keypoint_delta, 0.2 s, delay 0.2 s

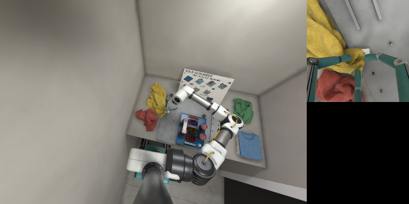R 122 1054 388, -21 98 4, 33 11 -94, 36, tips 0 -24 199, 21 12 200, -21 12 200. Base. Camera 1902, 0 92 40, 100 0 0

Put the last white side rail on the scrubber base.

R501503500502501496498500505i500500500m500500499 B500500500
